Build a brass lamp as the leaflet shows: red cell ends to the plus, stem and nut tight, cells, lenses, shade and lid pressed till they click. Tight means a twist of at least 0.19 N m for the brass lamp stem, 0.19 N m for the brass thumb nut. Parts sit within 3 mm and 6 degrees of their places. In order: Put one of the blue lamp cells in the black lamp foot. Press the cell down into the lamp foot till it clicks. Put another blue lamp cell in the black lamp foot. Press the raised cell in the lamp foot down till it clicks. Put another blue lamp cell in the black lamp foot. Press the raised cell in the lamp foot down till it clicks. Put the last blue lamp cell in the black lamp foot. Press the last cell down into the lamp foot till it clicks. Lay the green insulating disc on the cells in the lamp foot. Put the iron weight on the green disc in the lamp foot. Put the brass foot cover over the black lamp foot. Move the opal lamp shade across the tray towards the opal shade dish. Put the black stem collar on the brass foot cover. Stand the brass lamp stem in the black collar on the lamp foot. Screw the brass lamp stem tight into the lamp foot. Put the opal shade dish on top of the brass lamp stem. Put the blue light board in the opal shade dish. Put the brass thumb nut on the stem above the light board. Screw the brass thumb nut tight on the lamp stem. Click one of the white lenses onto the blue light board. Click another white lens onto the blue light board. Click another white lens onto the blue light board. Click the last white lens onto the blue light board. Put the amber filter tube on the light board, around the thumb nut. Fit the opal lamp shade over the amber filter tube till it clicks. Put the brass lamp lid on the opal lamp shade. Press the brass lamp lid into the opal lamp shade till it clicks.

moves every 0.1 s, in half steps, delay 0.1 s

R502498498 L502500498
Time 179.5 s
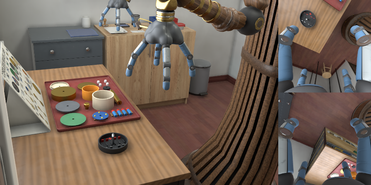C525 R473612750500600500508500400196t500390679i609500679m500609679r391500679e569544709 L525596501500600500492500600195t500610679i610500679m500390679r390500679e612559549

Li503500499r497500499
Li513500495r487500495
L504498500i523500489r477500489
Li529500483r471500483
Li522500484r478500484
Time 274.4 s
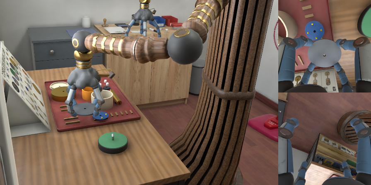C525 R515630755500600500509500400196t500390679i609500679m500609679r391500679e586502804 L454651533499600500581501442100t500560678i560500678m500440678r440500678e543566479

L566490422500504498500e578482468
L564488422500506500500e580478470
L562488422500506500500
L564492422500504498500
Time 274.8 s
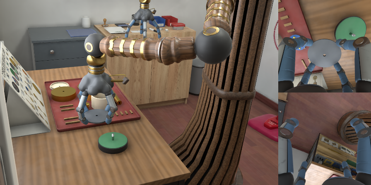C525 R515630755500600500509500400196t500390679i609500679m500609679r391500679e586502804 L469649516499600500579501439100t500560678i560500678m500440678r440500678e562562471

L560496424498504498500m498513497r514502497
L554504434
L538516456500502500500
L522524478500502500500e518502500
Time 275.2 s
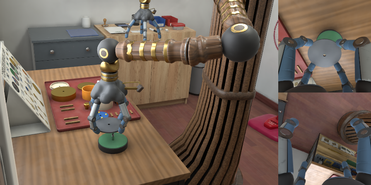C525 R515630755500600500509500400196t500390679i609500679m500609679r391500679e586502804 L482649500500600500577500436100t500560678i560500678m499440678r440501678e579559468

L510516492
hold
hold
hold
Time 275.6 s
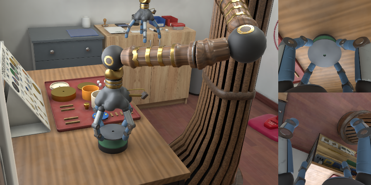C525 R515630755500600500509500400196t500390679i609500679m500609679r391500679e586502804 L485653497500600500576500435100t500560679i560500678m499440678r440501678e583559468

Li487501498m500513498r514500497
hold
hold
L500498502
L502502502
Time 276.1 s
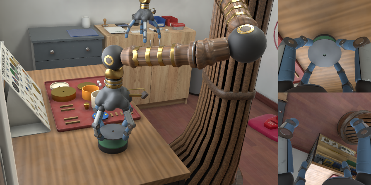C525 R515630755500600500509500400196t500390679i609500679m500609679r391500679e586502804 L485653497500600500576500436100t500560679i560500678m500440678r440500678e583559468

L502504500
L502504500
L502506500
L502504500
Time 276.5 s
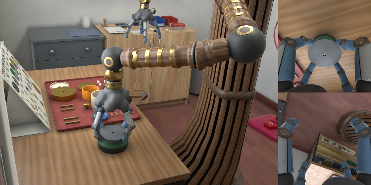C525 R515630755500600500509500400196t500390679i609500679m500609679r391500679e586502804 L485655497500600500576500436100t500560679i560500678m500440678r440500678e582560468

hold
L502496502
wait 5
L502496502
hold
hold
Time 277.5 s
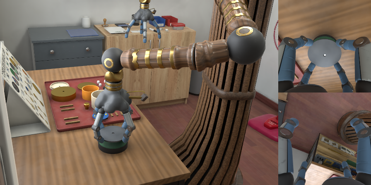C525 R515630755500600500509500400196t500390679i609500679m500609679r391500679e586502804 L485656497500600500576500436100t500560679i560500678m500440678r440500678e582560469

L502500500
L502506500
L502510500
L502508500
hold
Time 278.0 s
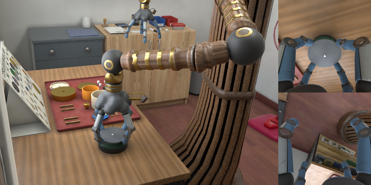C525 R515630755500600500509500400196t500390679i609500679m500609679r391500679e586502804 L485657497500600500576500436100t500560679i560500678m500440678r440500678e582562469

L502498500
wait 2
L502502502
L502506502
L502508500
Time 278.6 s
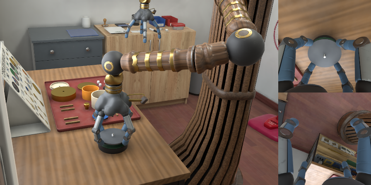C525 R515630755500600500509500400196t500390679i609500679m500609679r391500679e586502804 L485659497500600500576500436100t500560679i560500678m500440678r440500678e582562469

L502510500t500493498i490501498m499510498r510501498
Lt500498500i497500500m500503500r503500500
Lt500501500i501500500m500499500r499500500
Lt500501500i501500500m500499500r499500500
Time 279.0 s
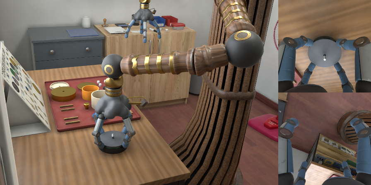C525 R515630755500600500509500400196t500390679i609500679m500609679r391500679e586502804 L485661497500600500576500436101t500560679i560500679m500440679r440501679e582564470

Lt500501500i502500500m500498500r498500500
Lt500502500i502500500m500498500r498500500
L502500500t500505500i505500500m500494500r495500500
Lt500505500i505500500r495500500
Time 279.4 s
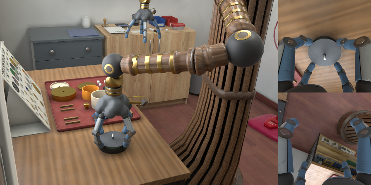C525 R515630755500600500509500400196t500390679i609500679m500609679r391500679e586502804 L485661497500600500576500436106t500563679i563500679m500437679r437501679e582563470

Lt500504500
hold
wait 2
L500476504r499499500
L496454510t500503500i503500500m500497500r497499500
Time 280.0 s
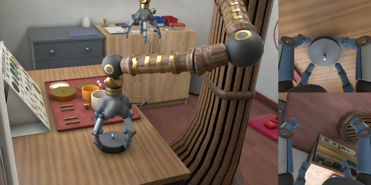C525 R515630755500600500509500400196t500390679i609500679m500609679r391500679e586502804 L485661497500600500576500436115t500567679i567500679m500433679r433501679e582563470

L480448530500498500500t500506500i507500500m500493500r493500500
L464454556r494500500e444486500
L452468574500498498500e424496506
L446482580500496500500e418508514
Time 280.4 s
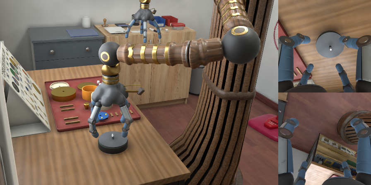C525 R515630755500600500509500400196t500390679i609500679m500609679r391500679e586502805 L480651504499600500577500436125t500573679i572500679m500428679r428500679e576560469

L446492584500496500500e418512518
L446494584500496500500
L446494584
L446494582500496502500
